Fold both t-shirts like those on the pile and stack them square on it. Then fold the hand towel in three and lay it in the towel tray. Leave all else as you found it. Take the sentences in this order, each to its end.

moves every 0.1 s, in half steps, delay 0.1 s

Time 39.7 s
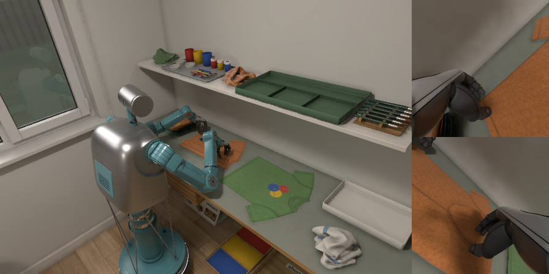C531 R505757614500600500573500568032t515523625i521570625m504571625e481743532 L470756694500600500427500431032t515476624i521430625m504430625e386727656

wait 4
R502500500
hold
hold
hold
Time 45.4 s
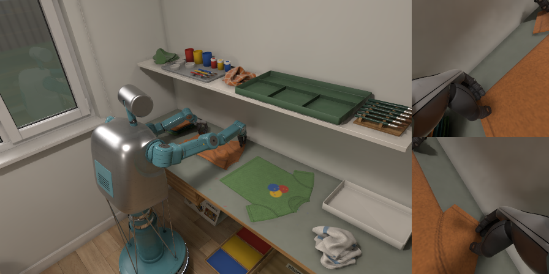C531 R539761649500600501537499593025t514527624i521568625m504568625e486703572 L471762695500600500427500431027t515475624i521433625m504433625e386728655

hold
Rt501499500
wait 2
Rt501500500
R498510498t501509498i500494499m500497499 Lt501489498i500506499m500504499
R499510496t502520494i500487496m500493497 L498508498t502478493i500513496m500507497
R499510496t504532487i499479492m500489496 L496508497t504465486i499521492m500512495
R499508496t505532484i499478491m501488496 L496506497t505467483i499521491m500512495
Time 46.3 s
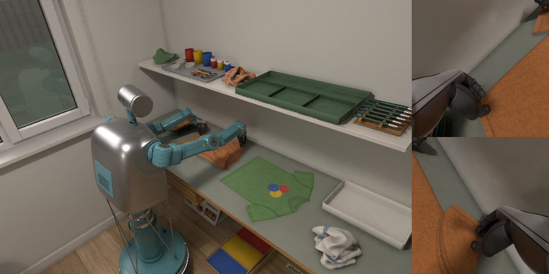C531 R539762648500600501538499593013t515535622i521562624m504564624e487705571 L471762695500600500427500431013t515466623i521440624m504436624e386728654

R497506493t504523488i499483493 L496504497t504475487
Rt504522488i499482492m500494498 L496506497i499518492m501505499
R499508494t504523487i499480491m500494498 L496506497t503475486i498520491m501505499
R502510492t505524487i501479491m500493498 L496508497t503474486i497521491m500505499
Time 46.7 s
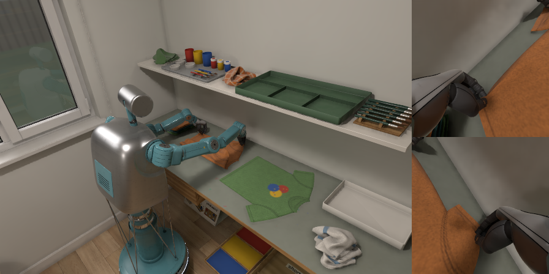C531 R539762648500600501537499593000t515546619i519557623m505556621e487708569 L470762694500600500427500431000t517456620i522443623m504446620e385729654

R499510494t505524487i500478491m500492498 L497508495t503474485i496522490m500506498
R497510495t504525486m500491496 L494510499t504473485i499523490
R497510493i496480491m501490496 L494510499t504472484i499524489m501507498
R500512492t505526485i497479490m501490496 L494510497t504472484
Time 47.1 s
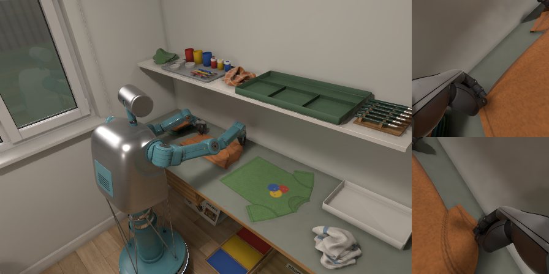C531 R538762648500600501537499593000t515547620i522554623m504555623e488710568 L470762694501600500427501431000t517455620i522443624m504447621e385730654

Rt506527484i498478489 Lt504471483i498525488m500508497
Ri498478489m500489495 L496512499
Li498526488
R501512494i498478489 Lt504470483m501508497
